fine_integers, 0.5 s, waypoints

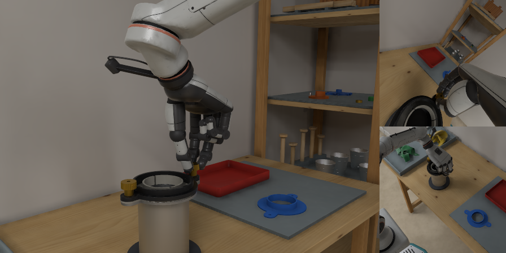R 601 71 188, 0 -4 -100, 29 -96 4, 11, tips 21 49 175, 34 82 178, 9 81 177, -14 58 85, -29 57 77. Base. Camera 27 574 404, 74 -64 -18, -65 -76 0
60072,7088,18836,30705,4514,-95,1063,2113,4921,17537,3354,8160,17769,879,8068,17664,-1404,5796,8471,-2937,5664,7655,0,0,0

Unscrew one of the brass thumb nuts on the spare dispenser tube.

60111,6982,19027,25909,17287,316,0,2340,7087,16874,3168,7059,17401,815,7120,17271,-1452,6010,7955,-3061,5870,7290,15,-12,0
